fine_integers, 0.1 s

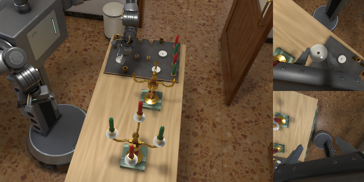R 360 -359 1240, 0 0 -100, -72 -70 0, 110. L 426 253 1009, -21 -17 -96, -63 78 0, 57. Base. Camera 951 -783 2200, -23 57 -79, 91 41 4
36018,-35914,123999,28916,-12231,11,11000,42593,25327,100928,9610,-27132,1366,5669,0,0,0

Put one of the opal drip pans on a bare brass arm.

36014,-35935,123996,28934,-12234,26,11000,46321,22601,104518,10941,-26758,1556,4368,-4,0,3
